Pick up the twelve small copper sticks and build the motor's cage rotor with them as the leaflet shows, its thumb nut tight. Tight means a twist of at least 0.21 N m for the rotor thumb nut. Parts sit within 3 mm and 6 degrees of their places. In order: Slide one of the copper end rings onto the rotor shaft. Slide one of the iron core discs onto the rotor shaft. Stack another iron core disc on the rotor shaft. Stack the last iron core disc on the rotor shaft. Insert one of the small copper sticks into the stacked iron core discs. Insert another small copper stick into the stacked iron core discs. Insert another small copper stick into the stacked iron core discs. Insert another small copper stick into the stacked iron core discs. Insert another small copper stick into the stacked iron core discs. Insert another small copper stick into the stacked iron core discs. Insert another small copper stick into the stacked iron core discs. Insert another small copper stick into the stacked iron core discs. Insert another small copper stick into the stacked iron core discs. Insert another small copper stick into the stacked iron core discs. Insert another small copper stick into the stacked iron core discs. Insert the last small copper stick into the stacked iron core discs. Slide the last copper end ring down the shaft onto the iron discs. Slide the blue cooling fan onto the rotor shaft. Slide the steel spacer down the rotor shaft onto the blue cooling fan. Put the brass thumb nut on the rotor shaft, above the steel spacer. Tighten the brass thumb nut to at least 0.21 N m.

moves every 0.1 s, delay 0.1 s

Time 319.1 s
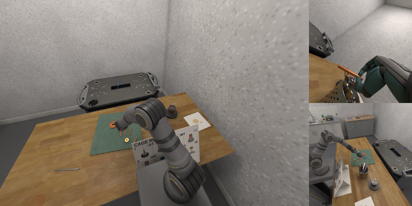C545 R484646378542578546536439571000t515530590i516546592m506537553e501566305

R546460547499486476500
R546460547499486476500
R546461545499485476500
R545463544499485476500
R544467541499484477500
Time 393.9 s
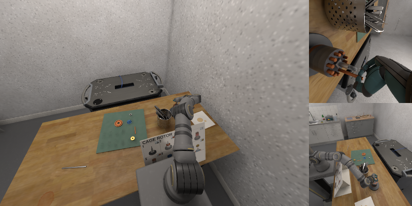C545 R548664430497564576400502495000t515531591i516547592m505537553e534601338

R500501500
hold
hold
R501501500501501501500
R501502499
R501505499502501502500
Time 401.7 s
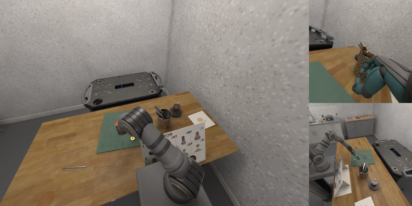C545 R470677365502588548591479535005t515527591i515552591m505536562e482581302

R468538466496517513500
R474530472496513510500
R483520482497509506500
hold
hold
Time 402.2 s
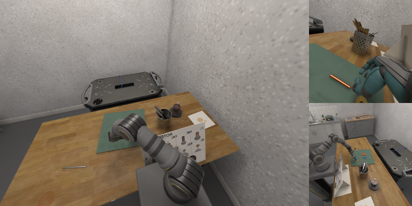C545 R460690354498590544598494518005t515527591i515552591m505536562e477589303

hold
R500500500500500501500
hold
hold
R500505509500499500500
R499512517500498500500
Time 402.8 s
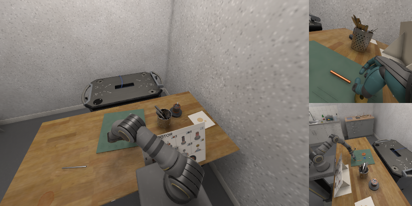C545 R459691353497590544598495517005t515527591i515552591m505536562e477590303

R498520521
R498526519
R499526513
R501523507
R501515503
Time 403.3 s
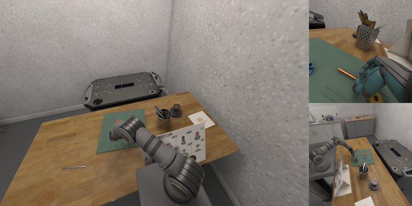C545 R458699359497590544598494518005t515527591i515552591m505536562e476599306

R501508501
hold
hold
hold
R502499500500499501500t500503500i500498501
Rt500505500i500496501
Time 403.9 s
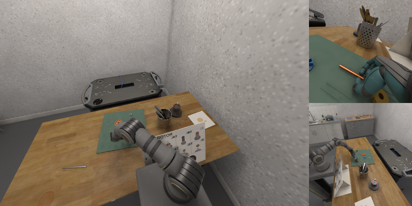C545 R458701359497590544598495518005t515527591i515552592m505536562e476601306

Ri500495500
Rt500504500i501494500
Ri501494500
R501500499t500498500i500499500
R501501498t500501498i500498498m500500499
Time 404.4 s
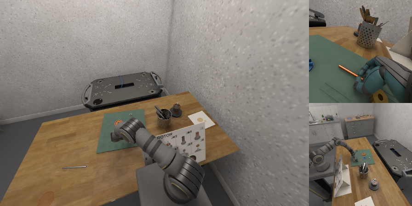C545 R458701359496590544598495519000t515531591i516547593m505536562e476600306

R502501496t500504496i500496496m500500497
R502501493t500503498i501497498
R503501490t500504498i501496498m500500497
R503503491m500500497
R502505493
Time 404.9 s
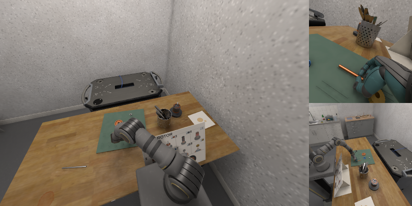C545 R459702357496590544598495519000t515531590i516547592m506537559e476599305

Rm500500497
R501502497t500505498i500496498
R501500498i501495498m500500497
R501498499
R501495499m500500498
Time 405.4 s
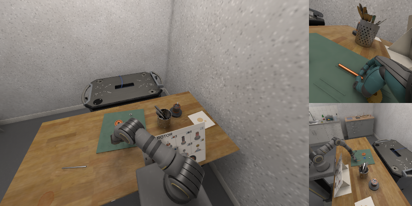C545 R459702356496590544598495519000t516531590i516546592m506537555e475599305

R501492500m500501498
R501487500
R501483501
R501479501e502483494
R501478500e503483495
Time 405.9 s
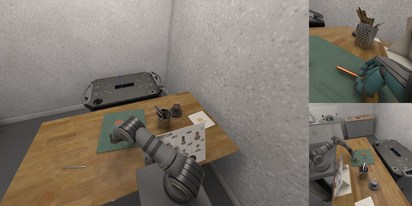C545 R459698356496590544598495519000t515531590i516546592m506538553e476595305

R501482500
R501489500
hold
hold
hold
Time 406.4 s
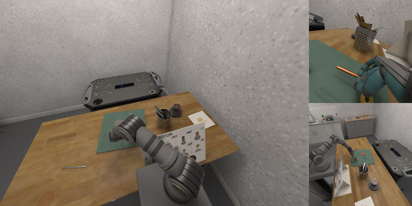C545 R459693356496590544598495519000t515531590i516546592m506538553e477591304

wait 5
R504488503500499499500
R507476507500497498500
R517464518500492496500
R528458529501486494500
R537455537501481492500t502505498i500495497
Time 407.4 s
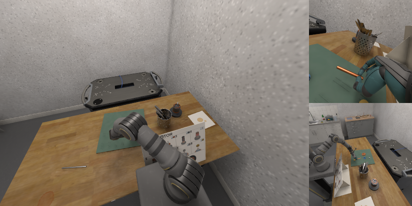C545 R463685360496590544596492525000t515531590i516546592m506538553e481585303

R542454540501478490500
R543454538501477488500
R542456534500477487500
R539458528500477486500
R536460523500477485500
